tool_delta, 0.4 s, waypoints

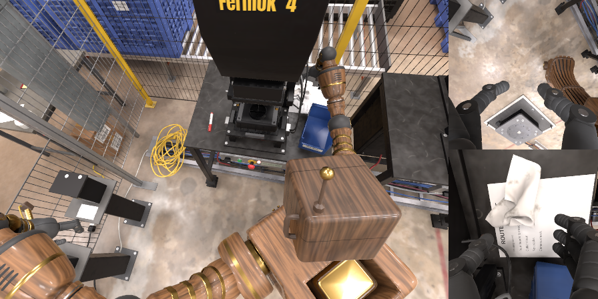R 396 1030 877, -6 99 15, 98 9 -20, 85, tips 0 -52 145, 23 50 147, 0 50 147, -23 50 147. L -539 643 34, 0 100 0, 84 0 55, 39, tips 0 30 145, 23 -103 129, 0 -27 147, -23 -103 129. Camera 1161, -10 90 42, 99 11 0

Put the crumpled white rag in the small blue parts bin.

R505501556500500500501t500499500i500500500m500500500r500500500 L499499500500500500501t500499499i500500501m500500500r500500501
